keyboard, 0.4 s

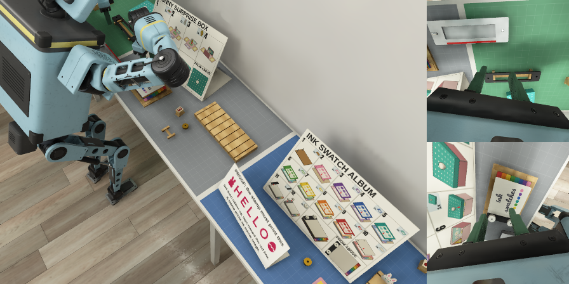R -268 1024 1055, -1 100 0, -41 0 -91, 46. L -482 1019 1320, 0 100 0, -36 0 93, 46. Base. Camera 1168, 0 84 54, 100 0 0

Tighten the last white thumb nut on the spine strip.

R> d39 r6 s57
